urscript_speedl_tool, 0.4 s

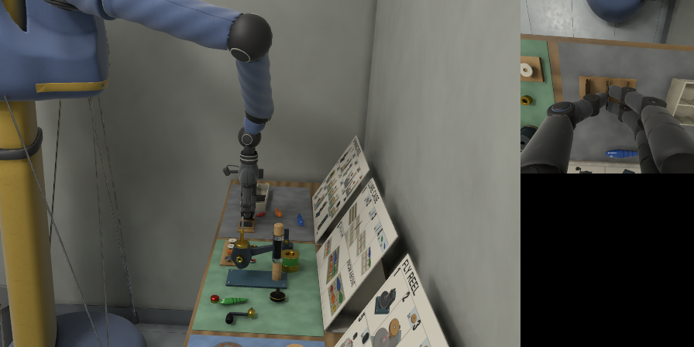R -20 756 1862, 0 100 1, 5 -1 100, 0, tips 0 -10 176, 15 10 178, -15 9 178. Camera 811, 1 32 95, 100 -3 0

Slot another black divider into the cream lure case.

speedl(in_tool([0.000, 0.001, -0.036, 0.00, 0.00, 0.00]), a=5)
rq_move(255)
set_thumb([0.000, 0.000, 0.000])
set_index([0.000, 0.000, 0.000])
set_middle([0.000, 0.000, 0.000])
